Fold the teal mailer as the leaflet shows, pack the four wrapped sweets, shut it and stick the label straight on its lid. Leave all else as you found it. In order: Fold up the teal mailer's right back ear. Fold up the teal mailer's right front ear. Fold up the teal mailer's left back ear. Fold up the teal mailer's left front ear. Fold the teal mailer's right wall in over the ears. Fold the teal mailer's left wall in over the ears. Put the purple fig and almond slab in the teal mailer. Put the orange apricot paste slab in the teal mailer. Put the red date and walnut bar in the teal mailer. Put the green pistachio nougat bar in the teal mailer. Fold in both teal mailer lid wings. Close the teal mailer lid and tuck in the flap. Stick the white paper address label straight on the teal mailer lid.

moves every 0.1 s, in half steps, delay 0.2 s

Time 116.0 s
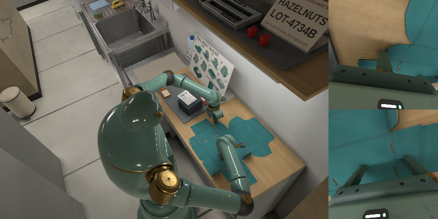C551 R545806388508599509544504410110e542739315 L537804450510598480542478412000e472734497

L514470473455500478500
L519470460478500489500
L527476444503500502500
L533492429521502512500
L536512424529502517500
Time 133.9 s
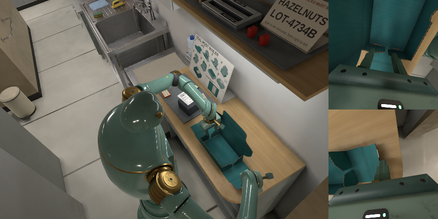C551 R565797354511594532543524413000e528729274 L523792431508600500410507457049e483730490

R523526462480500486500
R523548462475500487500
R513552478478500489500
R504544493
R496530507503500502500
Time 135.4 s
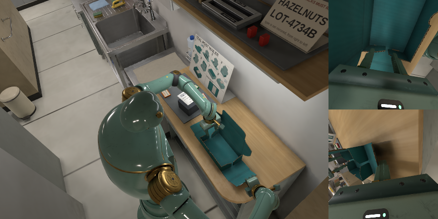C551 R560800363476562574527578443000e524739275 L523792431508600499410507457049e482730490

R481480535509498505529
R479482543505498503540
R475484550503498502517
R479488543503498502500
R488494523
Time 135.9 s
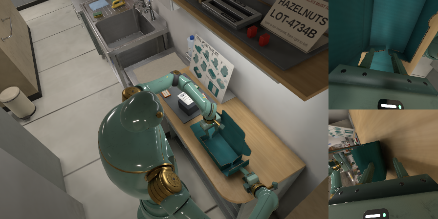C551 R556794371470550581522587455059e525741278 L523792431508600499410507457049e483730490

hold
R500502504497500501500
hold
hold
hold
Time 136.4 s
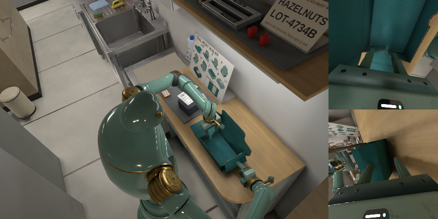C551 R554793376469548582521587456059e525741278 L523792431508600499410507457049e483730490

R486496531495502497500
R472490555489504491500e515488509
R468494558470506480500
R474502543449506469500
R481508535438508456500
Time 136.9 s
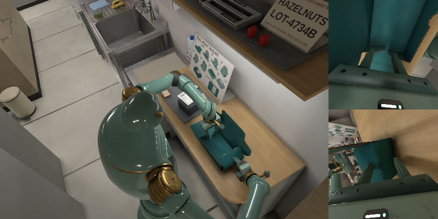C551 R549792384475558577525581447059e528739280 L523792431508600499410507457049e483730490

R486512531438512449500
R495516520443514443500
R503518511452512441495
R506522506464508443500
R505524503474506450490
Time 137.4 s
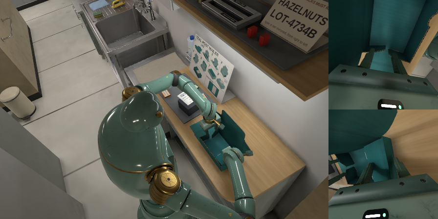C551 R548796388516591539543529415059e541732297 L523792431508600499410507457049e483730490

R503516502486504468500
R503508499494502487494
R503514495495500497500
R504524493494500499492
R504522493494500499494
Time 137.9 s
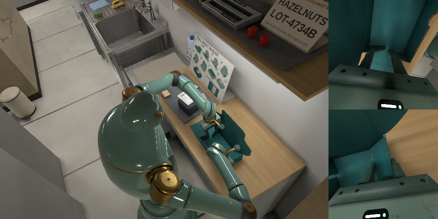C551 R549799388539588527545507411043e542736306 L523792431508600499410507457049e483730490

R502514497497500501494
R506512494
R506516490503500502490
R505514491502500501493
R504512493499500502490
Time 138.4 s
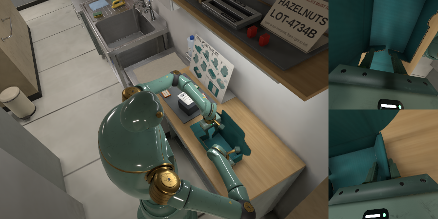C551 R550802386539588527546507411026e541738304 L523792431508600499410507457049e483730490

R506510490
R506508485496500500490
R505508487496500500490
R506508490496502500491
R504508493496502500492
